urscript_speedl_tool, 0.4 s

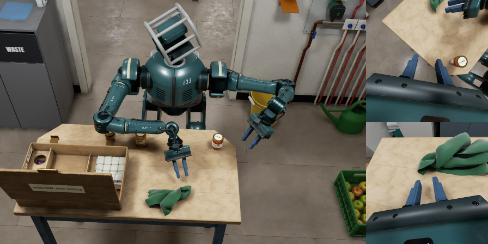R 45 1540 1035, 24 66 -71, -95 0 -33, 27. L 322 1396 1109, -47 85 -26, -48 0 88, 40. Base. Camera 1586, 2 75 66, 100 -3 0

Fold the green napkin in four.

speedl(in_tool([0.000, -0.041, 0.037, -0.46, 0.05, 0.42]), a=5) # right
rq_move(193) # right
speedl(in_tool([0.000, 0.000, 0.000, 0.00, 0.00, 0.00]), a=5) # left
rq_move(162) # left
set_base([0.000, 0.000, 0.000])
